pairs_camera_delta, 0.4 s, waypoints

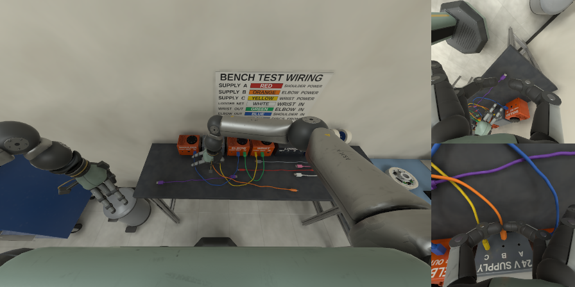R -19 104 779, -5 48 88, -100 -4 -3, 0, tips 0 -11 128, 23 103 128, 0 6 130, -23 103 128. L -394 165 568, 17 57 80, -57 -61 56, 15, tips 0 17 129, 23 -102 130, 0 -16 131, -23 -102 130. Base. Head 0 51. Camera 707, 0 -63 -78

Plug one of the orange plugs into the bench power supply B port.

R: position x=+2 y=-5 z=+3 rotation rx=-0.5 ry=-1.6 rz=+1.9 grip=+1 thumb thumb_x=+0 thumb_y=+8 thumb_z=-4 index index_x=+0 index_y=+0 index_z=+1 middle middle_x=+0 middle_y=-13 middle_z=-9 ring ring_x=+0 ring_y=+0 ring_z=+0 | L: position x=+0 y=+0 z=+0 grip=+1 thumb thumb_x=+0 thumb_y=+0 thumb_z=+0 index index_x=+0 index_y=-1 index_z=-1 middle middle_x=+0 middle_y=+0 middle_z=+0 ring ring_x=+0 ring_y=+0 ring_z=+0 | base forward=+0 left=+0 turn_left=+0.0 | head pan=+0.1 tilt=-0.1
